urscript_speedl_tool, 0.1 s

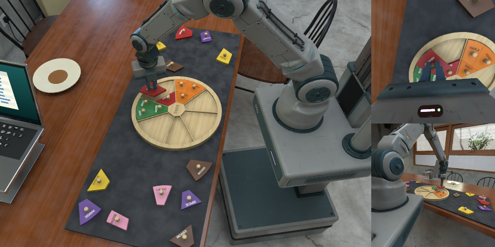R -133 860 761, 0 100 0, 97 0 26, 11. Base. Camera 1661, -1 82 57, 100 1 0

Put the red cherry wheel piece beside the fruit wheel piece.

speedl(in_tool([-0.005, 0.005, 0.032, 0.07, 0.24, 0.01]), a=5)
rq_move(255)
set_base([0.000, 0.000, 0.00])
